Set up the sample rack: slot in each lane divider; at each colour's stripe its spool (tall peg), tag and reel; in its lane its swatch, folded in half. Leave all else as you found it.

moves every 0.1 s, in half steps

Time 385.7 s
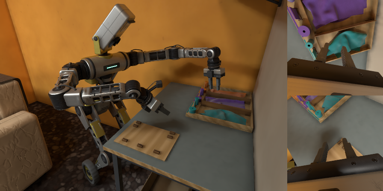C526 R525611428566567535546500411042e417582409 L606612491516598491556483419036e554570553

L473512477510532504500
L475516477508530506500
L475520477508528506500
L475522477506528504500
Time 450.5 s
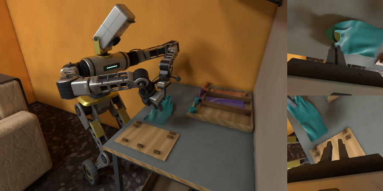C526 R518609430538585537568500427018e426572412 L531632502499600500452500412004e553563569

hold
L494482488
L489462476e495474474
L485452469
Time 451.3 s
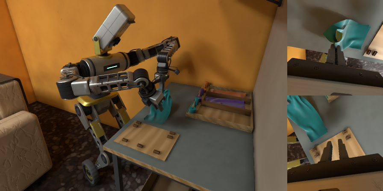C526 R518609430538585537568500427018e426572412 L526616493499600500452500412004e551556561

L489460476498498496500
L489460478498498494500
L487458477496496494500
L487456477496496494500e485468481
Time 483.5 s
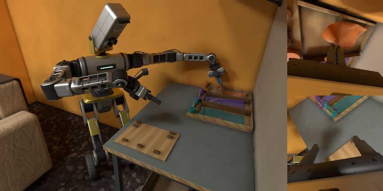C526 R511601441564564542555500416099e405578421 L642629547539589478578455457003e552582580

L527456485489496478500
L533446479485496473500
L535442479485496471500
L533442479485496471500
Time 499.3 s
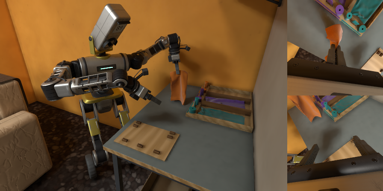C526 R511601441564564542555500416099e405578421 L555597519520598493488495401003e539561593

L483524471508504504500e534504461
L483524471508506504500e528496461
L481522469508506504500e528494457
L481522467508506504500e530494455
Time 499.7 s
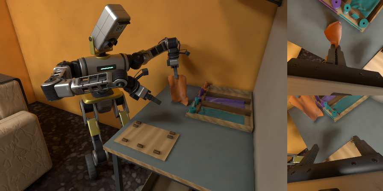C526 R511601441564564542555500416099e405578421 L551602513517598498484501401003e546561584

L481524467508506504500e524492457
L483526467506508502500e522492459
L483528467506508502500e518488459
L483530467506508504500
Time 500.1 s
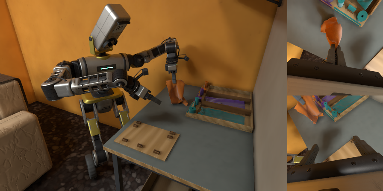C526 R511600441564564542555500416099e405578421 L548607506515599503478506403003e551559575

L483530465506508504500
L483528465504510502500
L483530469504510502500
L483530473504510504500
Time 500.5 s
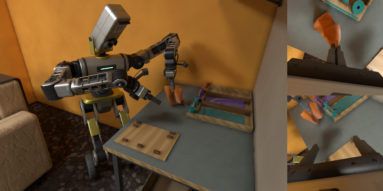C526 R511601441564564542555500416099e405578421 L544614499514599506472510405003e551550565

L483532473504508504500
L483534473504508504500
L483536473504508504500
L483536473502508504500
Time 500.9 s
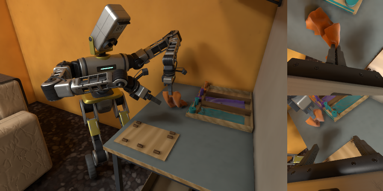C526 R511601441564564542555500416099e405578421 L540621493511599508466512407003e552545555

L485534471502508504500
L485532469502510504500
L483534469502510504500
L485536471502508504500
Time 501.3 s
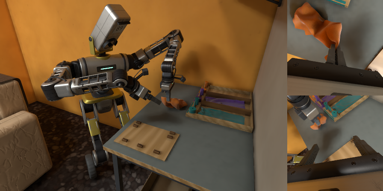C526 R511601441564564542555500416099e405578421 L537628486509599510459512409003e552543543

L485540471500508504500
L483544471500508506500
L483546469500506506500
L483544469500506504500
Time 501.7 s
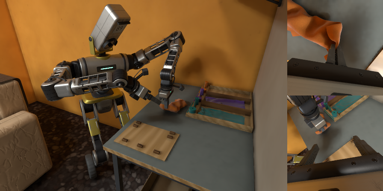C526 R511601441564564542555500416099e405578421 L534638480505599510454511412003e552545532

L485538473498504504500
L487530479496502504500
L492516488
hold
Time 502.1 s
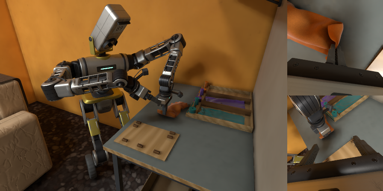C526 R511601441564564542555500416099e405578421 L531644476503600508452509412003e552547525

hold
hold
hold
L500500500500500500515
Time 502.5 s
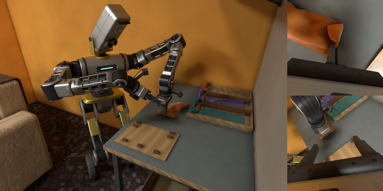C526 R511601441564564542555500416099e405578421 L531644475503600508452509412005e552547525

L498502496
L496502492
L494500490
L492498490
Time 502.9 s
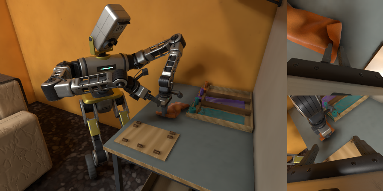C526 R511601441564564542555500416099e405578421 L530644474503600508452509412018e551547523

L490498488
L489496484
L487494481
L489496482e497506484
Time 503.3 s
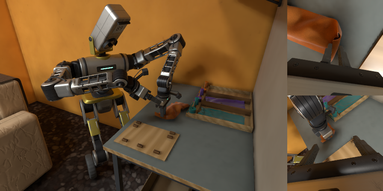C526 R511601441564564542555500416099e405578421 L528643470503600508452509412018e550547520

L491494482e500512488
L493476486e504508500
L494458492e503496514
L509454514496500498500e508488542
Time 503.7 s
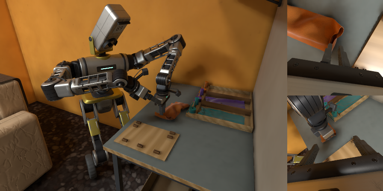C526 R511601441564564542555500416099e405578421 L526637468504600508452508412018e550548520

L525462537494502498500
L534466547494502500500
L538468548494500500500
L538466546492500498500
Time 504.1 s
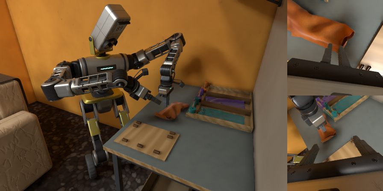C526 R511601441564564542555500416099e405578421 L534630478505600502452504412018e554547537

L536464547494500498500
L534464547494500498500
L532468543494500498500
L519480527
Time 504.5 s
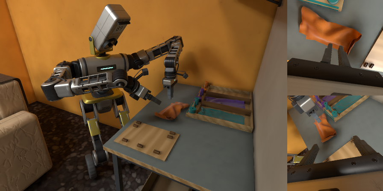C526 R511601441564564542555500416099e405578421 L541622487506600497452500412018e556554556

L508492510500500500500
hold
hold
hold
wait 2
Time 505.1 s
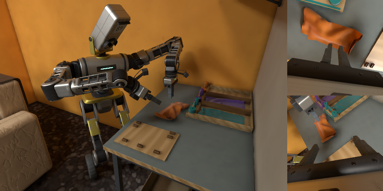C526 R511601441564564542555500416099e405578421 L541622488506600497452500412018e556555558

hold
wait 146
L509532520502508502540
L520564541504516506540
L522580547506518508540
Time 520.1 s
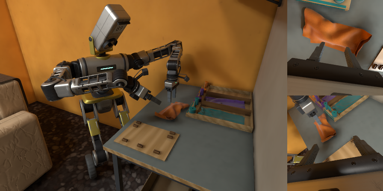C526 R511601441564564542555500416099e405578421 L544631493502600498446500416067e557562562

L518578541506516508533
L511564526504510504500
L504548510
L498538502
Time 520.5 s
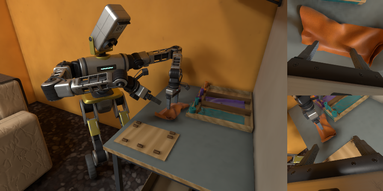C526 R511601441564564542555500416099e405578421 L545644498499600501440500420090e557572567

L498534502
L498520502
L500508502e500510504
hold
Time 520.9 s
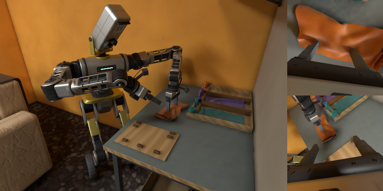C526 R511601441564564542555500416099e405578421 L545647498500600501441500420090e558572566

hold
hold
L500500500
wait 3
L500502500
hold
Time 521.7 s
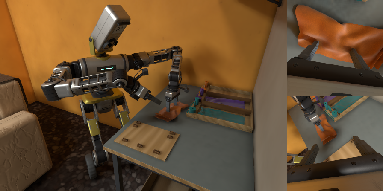C526 R511601441564564542555500416099e405578421 L545647498499600501441500420090e558572566

L500502500
L500504500
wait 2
L500502500
L496502496500498500500
L494502494500496500500
L494502494500494500500
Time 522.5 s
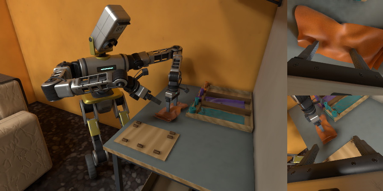C526 R511601441564564542555500416099e405578421 L545647497499600500442500419090e558571565

L494502494500494500500
L494502494500494500500
L494502492500494500500
L494502492500494500500
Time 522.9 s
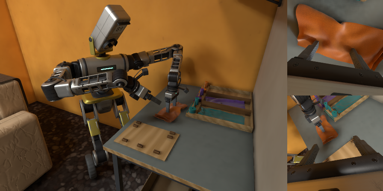C526 R511601441564564542555500416099e405578421 L544648496499600500445500416090e558568562

L494502492500494500500
L494502494500494500500
L492502494500494500500
L492502494500496500500
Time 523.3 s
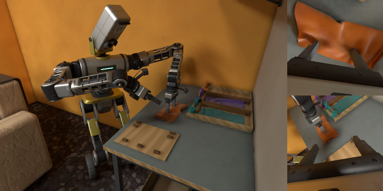C526 R511601441564564542555500416099e405578421 L542647495500600501449500414090e558566560

L494502494500496500500
hold
hold
hold
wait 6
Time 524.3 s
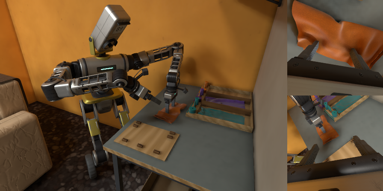C526 R511601441564564542555500416099e405578421 L542648494500600501450500413090e559565558

R496504490498498504500 L498488494500500500490
R491506482496496506500 L494474492500500500490
R489508478494494508500 L494468490500500500490
R489508478494494508500 L494468488498500500460
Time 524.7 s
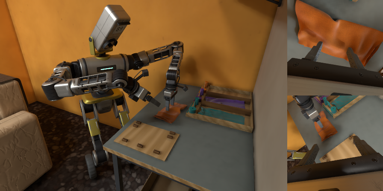C526 R509602437560568542557500418099e405578421 L541642492499600500450500413055e558563558

R491512476496496508500 L489474474
R491514472496496508500 L482480457
R491516470494496508500 L476482447502498500500
R491514472494496508500 L474480445500498500500
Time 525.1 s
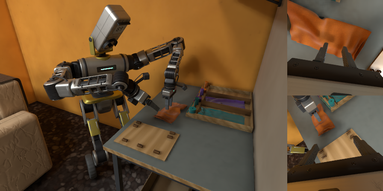C526 R507605431554573541560500420099e407578421 L537638483500600501451500413040e557555548

R491512472494496508500 L474480445
R491512472494496508500 L474480447
R491512472494496508500e512490502 L474480447500498500500
R491512474496496508500e510490502 L478480451e486480449
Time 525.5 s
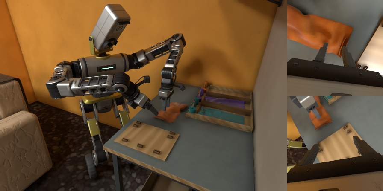C526 R505607425549578539563500422099e409576422 L531633471500600500452501412040e554548534

R493510484496496504500 L487486469
L494496490
R500496500500500500500
hold
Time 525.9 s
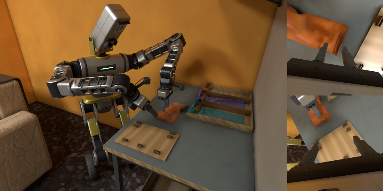C526 R505608424547579539563500423099e410576422 L530632469500600500452500412040e553547530

hold
R500500500
hold
L496510496500504500506
L488530488500510500500
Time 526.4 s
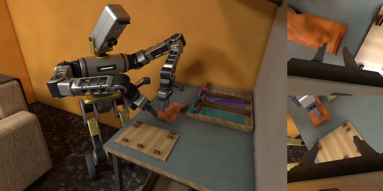C526 R505608424548579539563500423099e410576422 L530634468500600500450500413046e553547530

L485544481500514500500
L483548479500516500500
L487540483500514500500
L492530492
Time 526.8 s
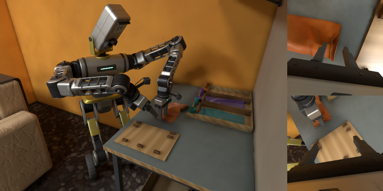C526 R505608424548579539563500423099e410576422 L527643464500600501442501419046e552550521

L498522498
L498520502
L498516502
hold
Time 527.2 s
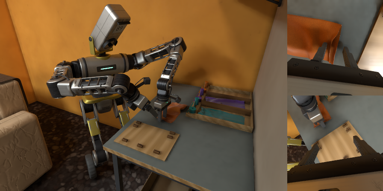C526 R505608424548579539563500423099e410576422 L526647465500600500441500419046e552551518

hold
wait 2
L500502500
hold
L500504500
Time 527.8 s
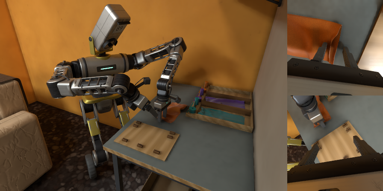C526 R505608424548579539563500423099e410576422 L526647465500600500442500419046e552552518

hold
L500504500
hold
hold
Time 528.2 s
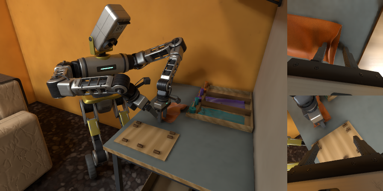C526 R505608424548579539563500423099e410576422 L526648465500600500442500419046e552552518

hold
L498500498
L496502498
L494502496
L492504496
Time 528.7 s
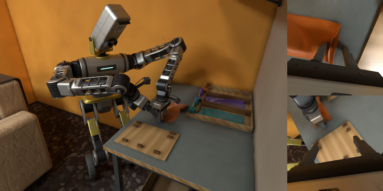C526 R505608424548579539563500423099e410576422 L525648464500600500442501419046e551552517

L492504496
L492502498
L492502498
L492504496
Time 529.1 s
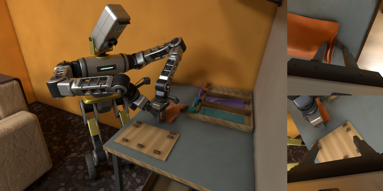C526 R505608424548579539563500423099e410576422 L524648463501600501441501419046e551551516

hold
L496502498
hold
hold
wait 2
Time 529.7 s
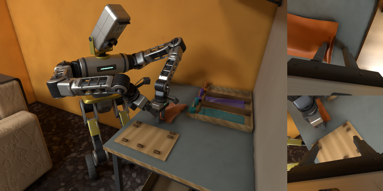C526 R505608424548579539563500423099e410576422 L523648463501600501442501419046e550551515

L502504504498500502482
L508504510
L508504512
hold
